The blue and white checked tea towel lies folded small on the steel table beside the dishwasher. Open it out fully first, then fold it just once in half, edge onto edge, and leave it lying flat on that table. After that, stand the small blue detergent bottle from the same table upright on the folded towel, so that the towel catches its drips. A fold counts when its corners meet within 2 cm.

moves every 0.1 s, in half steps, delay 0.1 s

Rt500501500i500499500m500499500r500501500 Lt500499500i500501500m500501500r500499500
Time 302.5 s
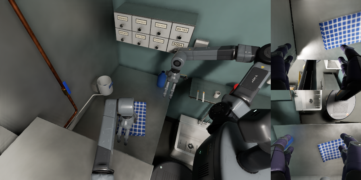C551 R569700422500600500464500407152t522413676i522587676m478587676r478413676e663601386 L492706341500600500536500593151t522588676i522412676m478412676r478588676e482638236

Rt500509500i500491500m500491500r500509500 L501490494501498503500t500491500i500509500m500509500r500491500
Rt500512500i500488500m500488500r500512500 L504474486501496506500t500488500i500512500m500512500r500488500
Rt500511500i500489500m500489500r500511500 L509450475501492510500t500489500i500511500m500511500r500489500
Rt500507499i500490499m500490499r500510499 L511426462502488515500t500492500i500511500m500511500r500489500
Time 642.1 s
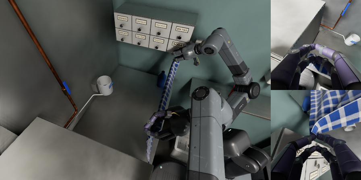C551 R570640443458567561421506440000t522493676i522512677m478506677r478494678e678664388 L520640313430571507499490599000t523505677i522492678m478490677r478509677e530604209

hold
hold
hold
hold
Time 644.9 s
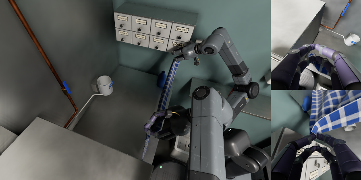C551 R571640444458567561420506440000t522493676i522512677m478506677r478494678e677665389 L519640313430571506499490599000t523505677i522492678m478490677r478509677e530603209

hold
hold
hold
hold
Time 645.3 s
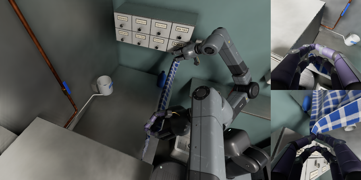C551 R571640444458567561420506440000t522493676i522512677m478506677r478494678e677665389 L519640313430571506499490599000t523505677i522492678m478490677r478509677e530603209

hold
hold
hold
hold
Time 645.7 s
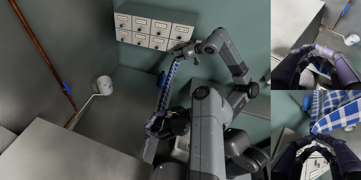C551 R571640444458567561420506440000t522493676i522512677m478506677r478494678e677665389 L519640313430571506499490599000t523505677i522492678m478490677r478509677e530603209

hold
hold
hold
hold
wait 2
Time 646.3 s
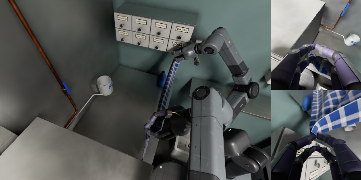C551 R571640444458567561420506440000t522493676i522512677m478506677r478494678e677665389 L519640313430571506499490599000t523505677i522492678m478490677r478509677e530603209

hold
hold
hold
hold
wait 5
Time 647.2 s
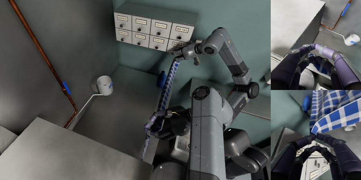C551 R571640444458567561420506440000t522493676i522512677m478506677r478494678e677665389 L519640313430571506499490599000t523505677i522492678m478490677r478509677e530603209

hold
hold
hold
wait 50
R504500498501500498500 L504500498
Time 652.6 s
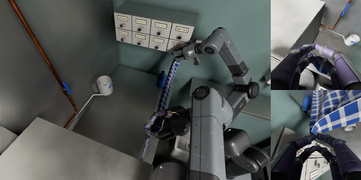C551 R571640444458567561420506440000t522493676i522512677m478506677r478494678e677665389 L519640313430571506499490599000t523505677i522492678m478490677r478509677e530603209

R507502497 L508502495
R513504494 L511504493
R517506492 L517506492
R520506491498500499500 L518508490
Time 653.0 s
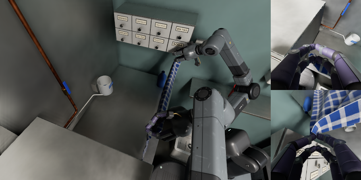C551 R573641442459567562421507440000t522493676i522512677m478506677r478494678e679666387 L522642312430571506499490599000t523505677i522492678m478490677r478509677e531603209

R518508490t500520489i500469484m500469482r500531482 L518508490
R517508492498500499500t500514493i500477490m500477488r500523488 L518508490
R517508492t500513494i500479491m500479490r500521490 L518508490
R518506490498500499500 L518506490
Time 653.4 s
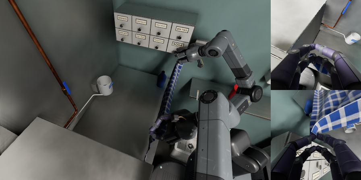C551 R577643441459568561421507439000t522492677i522512677m478507678r478493678e682668384 L526643310430571506499490599000t523505677i522492678m478490677r478509677e531603208

R520506491498500499500 L518506490
R516510493497500498500 L515508491
R510514495 L510514495
R497524501497500501500 L497526501498500499500
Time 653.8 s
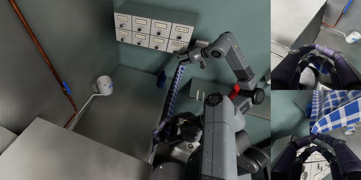C551 R581645439460569560421506439000t522492677i522512677m478507678r478493678e684670381 L530646308430571507499490599000t523505677i522492678m478490677r478509677e532603207

R481538507494498501500 L482538506497500501500e496502507
R467550515494498501500 L468550513494498501500e492502514
R458558519493498500500 L458558519494498501500e485504524
R451564522493498500500 L450564523493498503500
